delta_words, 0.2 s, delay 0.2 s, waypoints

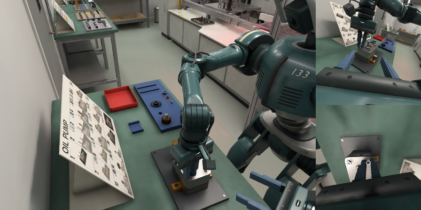R 83 528 405, 0 100 0, -85 0 -52, 14. L 222 493 333, -75 13 65, 66 1 75, 75. Base. Camera 631, -1 57 82, 100 2 0

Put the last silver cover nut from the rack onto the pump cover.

R up 7 open 6 L left 1 tipaway 0 B500500500
